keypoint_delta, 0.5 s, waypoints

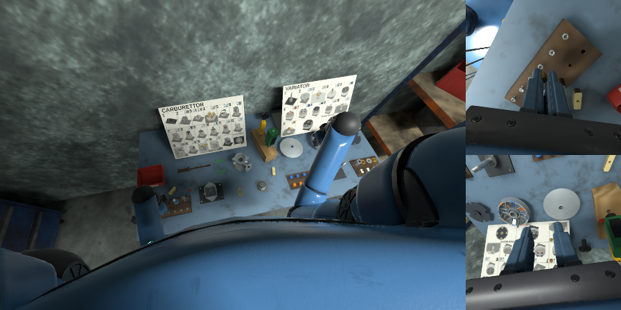R 365 643 394, 14 94 30, -96 20 -17, 30. L -314 857 157, 1 100 -4, -63 3 78, 8. Base. Camera 931, 0 89 46, 100 0 0

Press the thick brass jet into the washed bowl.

R500500500 L644494569513500498490501503 B500500500
